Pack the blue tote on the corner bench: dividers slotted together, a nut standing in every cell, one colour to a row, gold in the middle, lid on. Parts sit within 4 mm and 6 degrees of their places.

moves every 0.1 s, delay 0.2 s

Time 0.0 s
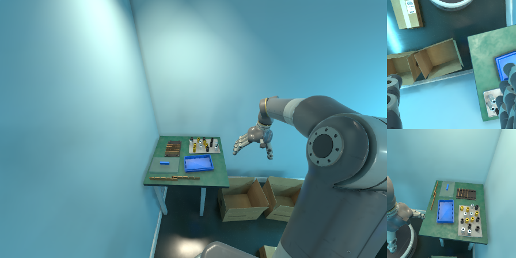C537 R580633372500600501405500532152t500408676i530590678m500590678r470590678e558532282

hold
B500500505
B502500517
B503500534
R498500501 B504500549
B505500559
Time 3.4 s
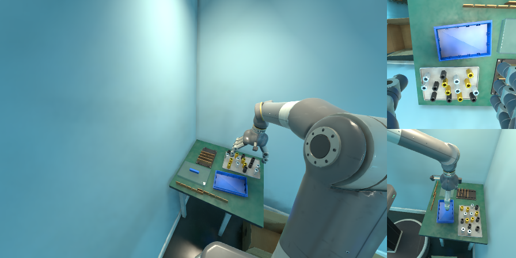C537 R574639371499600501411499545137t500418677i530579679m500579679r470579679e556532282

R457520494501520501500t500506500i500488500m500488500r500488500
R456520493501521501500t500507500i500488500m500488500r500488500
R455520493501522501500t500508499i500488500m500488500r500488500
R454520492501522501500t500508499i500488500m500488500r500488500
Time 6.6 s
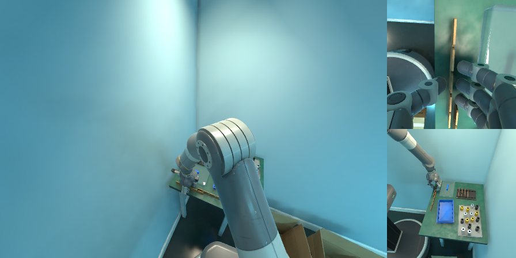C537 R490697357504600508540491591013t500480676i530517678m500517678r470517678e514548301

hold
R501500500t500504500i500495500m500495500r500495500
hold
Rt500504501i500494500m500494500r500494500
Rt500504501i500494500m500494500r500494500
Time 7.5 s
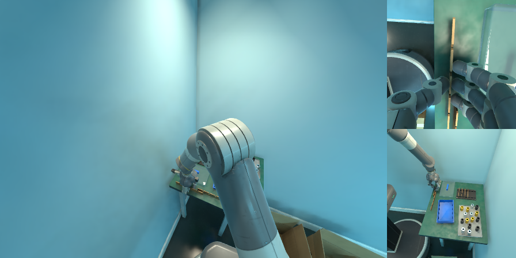C537 R490697357504600508540491591000t500485677i530509679m500509679r470509679e514548301

R504476502t500513493i500493496m500493496r500493496
R511469502t500515493
R526471504500498499500i500492497m500492497r500492497
R544479507500497499500
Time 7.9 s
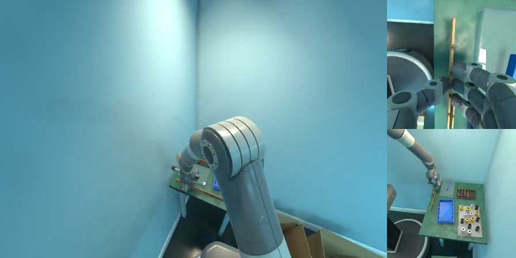C537 R492689358504600509540491591000t500487676i530508678m500508678r470508678e517545298

R556488509500497500500
R560494510500497500500
R559496511500497500500
R558498511500497499500
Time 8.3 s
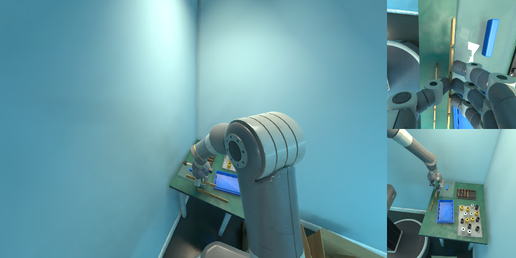C537 R512681361504600509536490593000t500487676i530508678m500508678r470508678e527539293

R556500510500497499500
R554502508500498499500
R549504507501498499500
R543505507501498500500
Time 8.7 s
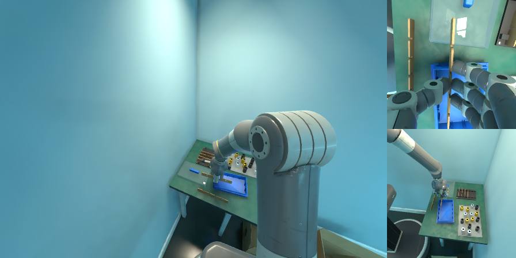C537 R537681366504599509531490595000t500487676i530508678m500508678r470508678e539538294

R535506507501498500500
R528507507
R521508505500499499500
R515507503
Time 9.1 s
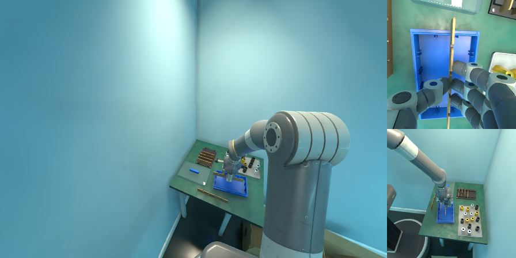C537 R555683369503599511528489595000t500487676i530508678m500508678r470508678e548539297

R509506501
hold
hold
hold
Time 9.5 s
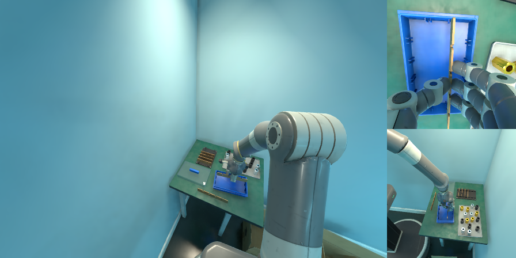C537 R561686370504599510527489596000t500487676i530508678m500508678r470508678e552542300

hold
R500501501500499501500
R499502501
R499503501499500501500
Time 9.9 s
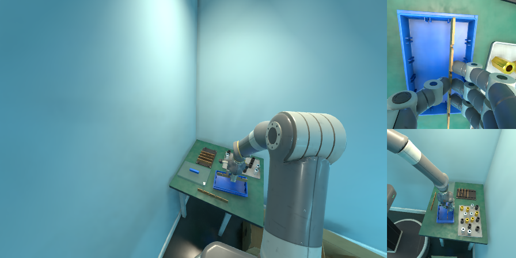C537 R561686370504599511527489596000t500487676i530508678m500508678r470508678e552542300

R499504501
R501505501
R501506500
R500506500
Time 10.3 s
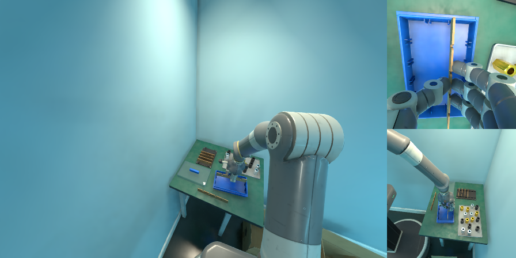C537 R560688370502600510527490596000t500487676i530508678m500508678r470508678e553543302

R500506500
R500505500
R500505500
R500506500
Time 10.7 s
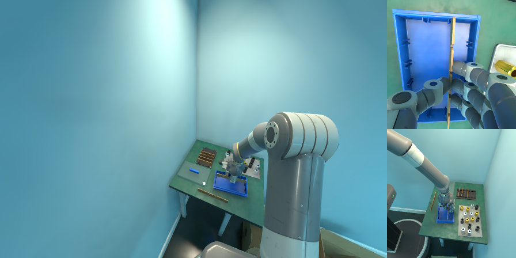C537 R561691371502600510527490596000t500487676i530508678m500508678r470508678e553544303

R500506500
R500506500
R500505500
R500505500
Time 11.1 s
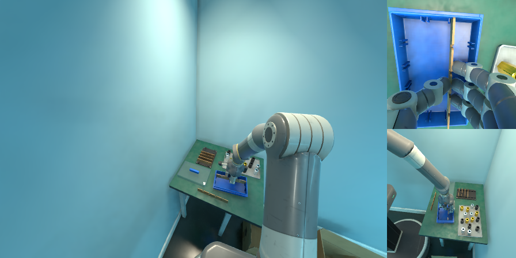C537 R561693371502600510527490596000t500487676i530508678m500508678r470508678e553545305

R500506500
R500506500
R500505500
R500504500
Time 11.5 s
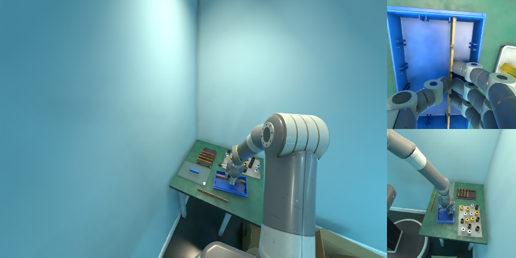C537 R561696371502600510527490596000t500487676i530508678m500508678r470508678e553547307

hold
hold
R500500500
hold
hold
